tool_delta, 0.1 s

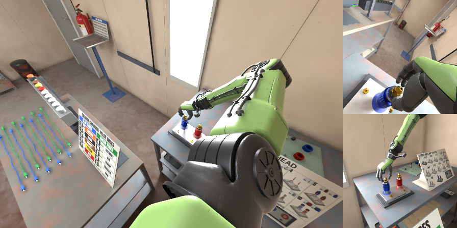R 89 659 533, 1 100 2, -78 -1 63, 35, tips 15 22 124, 24 71 125, 6 72 125, -10 40 66. Base. Head -52 50. Camera 1643, 0 77 64, 100 0 0

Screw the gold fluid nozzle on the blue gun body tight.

R500499500500500499501t500500500i500500500m500500500r500500500 B500500500
